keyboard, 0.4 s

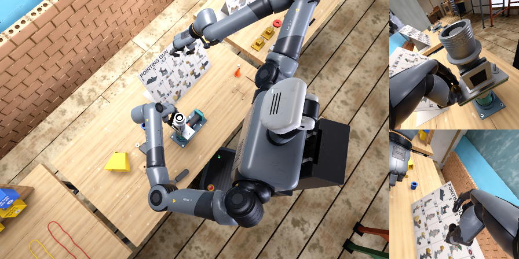R -55 968 665, 0 100 0, -100 0 -6, 16, tips 17 24 108, 26 68 109, 6 44 75, -13 40 66. L -113 1117 397, 12 99 -11, -66 0 -75, 15, tips 17 -32 123, 25 -65 124, 6 -63 124, -13 -41 61. Base. Camera 1302, 0 96 29, 100 0 0

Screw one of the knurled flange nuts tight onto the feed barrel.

R> x1 L> e37 x14 thumb 0 8 2 index 0 -3 1 middle 0 -2 1 ring 0 0 -1
